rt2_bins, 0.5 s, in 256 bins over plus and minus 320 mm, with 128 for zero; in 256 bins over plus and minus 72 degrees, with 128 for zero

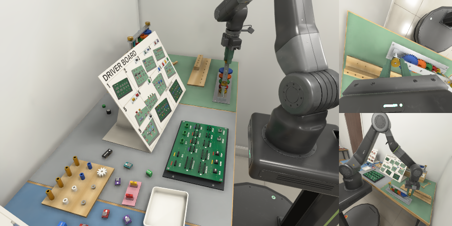R 286 -484 892, 1 0 -100, -49 87 0, 25. Camera 305 602 1372, 20 -76 -62, -97 -26 1

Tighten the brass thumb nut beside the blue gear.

0 128 128 128 128 128 128 174
